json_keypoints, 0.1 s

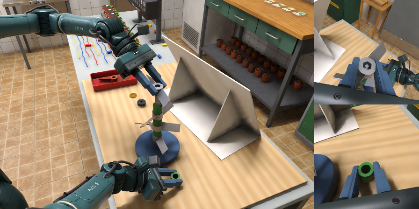R 607 63 32, 81 30 -50, 34 -94 0, 25. L 563 195 266, 60 -56 -57, -68 -73 0, 29. Camera 525 -356 656, 5 77 -63, 100 -6 0
{"right": {"points": [509.5, 27.8, 91.6, 599.2, 84.8, 31.5, 614.8, 42.2, 31.5]}, "left": {"points": [490.6, 262.4, 334.2, 546.1, 177.3, 265.8, 579.2, 212.8, 265.7]}}

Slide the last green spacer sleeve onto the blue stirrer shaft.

{"right": {"points": [509.5, 27.8, 91.5, 603.5, 73.0, 31.4, 610.5, 53.9, 31.4]}, "left": {"points": [490.5, 261.8, 327.5, 555.8, 187.2, 259.1, 569.4, 201.8, 259.1]}}
